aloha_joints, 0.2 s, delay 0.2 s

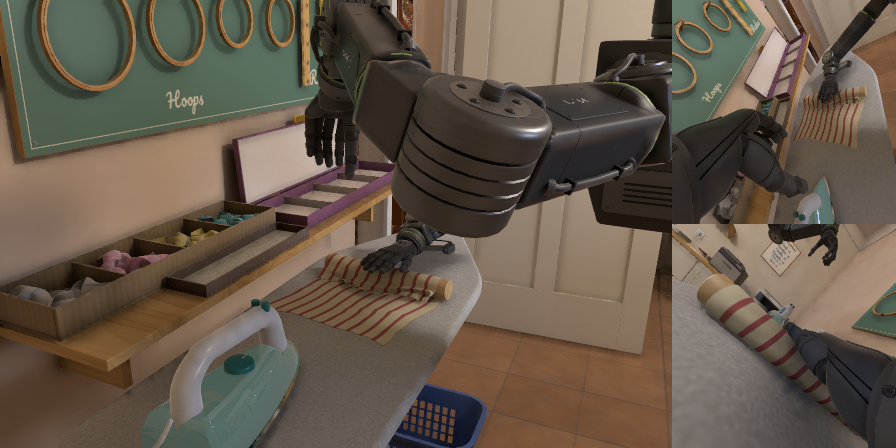R joints 40 36 -64 62 139 -59 -107, 496 -105 871, 3 56 -83, 5 82 56, 25, tips 47 87 63, 23 121 81, 4 129 86, -14 121 82, -34 103 71. L joints 79 77 -59 127 98 -71 5, 420 234 1205, 0 0 -100, -70 71 0, 60, tips 13 -3 105, 18 -76 106, 3 -76 105, -11 -76 102, -24 -78 91. Torso joints 828. Base. Camera 37 911 1366, 48 -82 -30, -87 -50 0
[1.386, 1.351, -1.027, 2.212, 1.703, -1.244, 0.089, 0.75, 0.013, -0.003, 0.105, 0.018, -0.076, 0.106, 0.003, -0.076, 0.105, -0.011, -0.076, 0.102, -0.024, -0.078, 0.091, 0.695, 0.620, -1.115, 1.078, 2.429, -1.023, -1.865, 0.31, 0.047, 0.087, 0.063, 0.023, 0.121, 0.081, 0.004, 0.129, 0.086, -0.014, 0.121, 0.082, -0.034, 0.103, 0.071, 0.828, 0.000, 0.000, 0.000]

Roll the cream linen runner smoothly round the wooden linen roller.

[1.386, 1.350, -1.027, 2.211, 1.702, -1.245, 0.089, 0.75, 0.013, -0.003, 0.105, 0.018, -0.076, 0.106, 0.003, -0.076, 0.105, -0.011, -0.077, 0.102, -0.023, -0.078, 0.091, 0.684, 0.647, -1.093, 1.057, 2.437, -1.069, -1.891, 0.33, 0.047, 0.086, 0.064, 0.022, 0.121, 0.082, 0.004, 0.128, 0.086, -0.014, 0.121, 0.082, -0.034, 0.103, 0.071, 0.828, 0.000, 0.000, 0.000]
